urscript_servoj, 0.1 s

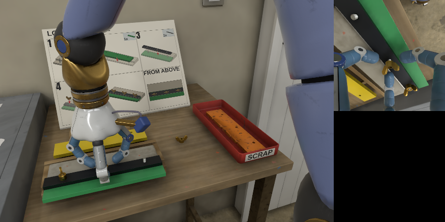R joints 14 25 28 119 -19 40 -74, 447 62 52, 0 -1 -100, -17 99 -1, 38, tips 0 -27 132, 24 13 133, -24 13 133. Torso joints 530. Base. Camera 57 170 381, 74 -49 -46, -57 -82 -2
servoj([0.2509, 0.4425, 0.4872, 2.0788, -0.3271, 0.6952, -1.2896])
rq_move(186)
set_thumb([0.000, -0.027, 0.132])
set_index([0.024, 0.013, 0.133])
set_middle([-0.024, 0.013, 0.133])
set_torso([0.530])
set_base([0.000, 0.000, 0.0000])

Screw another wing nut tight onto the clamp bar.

servoj([0.3728, 0.4750, 0.6345, 2.0807, -0.4287, 0.7154, -1.7043])
rq_move(187)
set_middle([-0.023, 0.014, 0.133])
set_base([0.000, 0.000, -0.0002])
